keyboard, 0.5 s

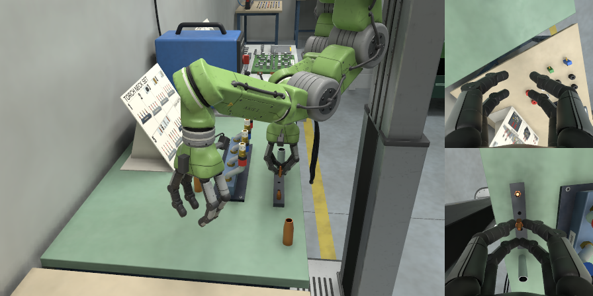R 160 569 986, 0 100 0, -98 0 20, 6, tips 18 -10 147, 18 12 147, -18 6 145, -18 -5 145. L -59 451 616, -5 100 -6, 79 0 -61, 34, tips 18 25 147, 18 -25 146, -18 -25 146, -18 25 146. Base. Camera 652, -1 45 89, 100 3 0

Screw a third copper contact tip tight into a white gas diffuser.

R> a1 r73 w2 e11 x6
